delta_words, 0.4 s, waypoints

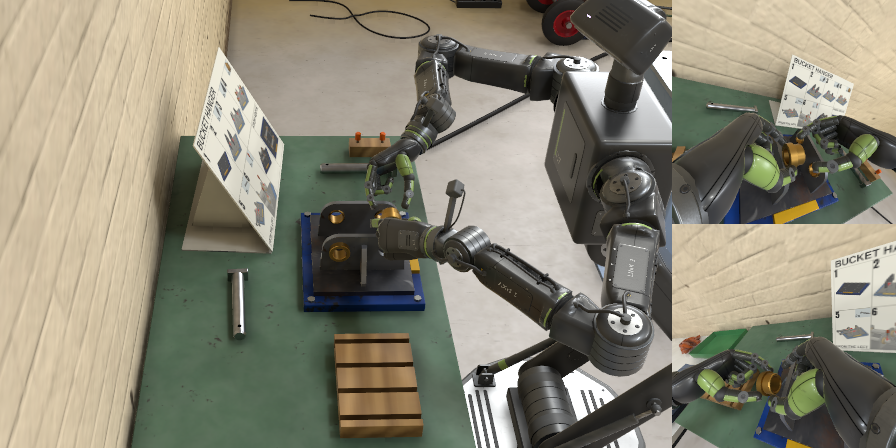R 139 1039 1416, 4 57 -82, -100 0 -5, 29, tips 15 16 124, 15 77 126, 7 44 74, -10 40 66, -21 40 59. L 145 1052 1368, -4 48 88, 100 0 5, 20, tips 15 -25 124, 16 -74 125, 6 -45 63, -10 -42 56, -22 -41 51. Base. Camera 2072, 2 61 79, 100 -3 0

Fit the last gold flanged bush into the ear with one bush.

R left 27 down 15 away 15 tipaway 12 tipleft 1 open 1t500499500i500500500m500500500r500500501l500499501 L down 36 near 27 tipnear 10 ccw 1 tipleft 8 close 15t503477493i503524493m500500500r500500500l501501501 B500500500
